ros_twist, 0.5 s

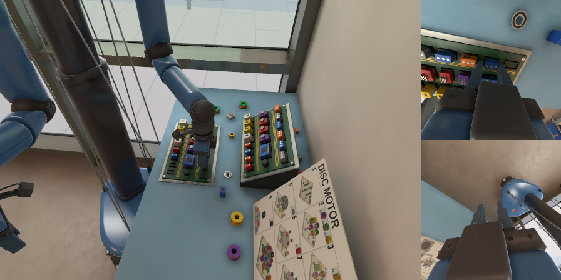R 323 -419 186, 0 0 -100, -100 1 0, 30. L 375 135 41, -1 -2 -100, 62 -79 1, 36. Base. Camera 817 -278 761, -49 50 -72, 72 70 0

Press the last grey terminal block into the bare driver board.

right_twist: {linear: {x: 0.000, y: 0.000, z: 0.000}, angular: {x: 0.00, y: 0.00, z: 0.00}}
right_gripper: {position: 0.030}
left_twist: {linear: {x: -0.001, y: -0.002, z: 0.033}, angular: {x: 0.00, y: 0.00, z: 0.00}}
left_gripper: {position: 0.036}
cmd_vel: {linear: {x: 0.000, y: 0.000}, angular: {z: 0.000}}
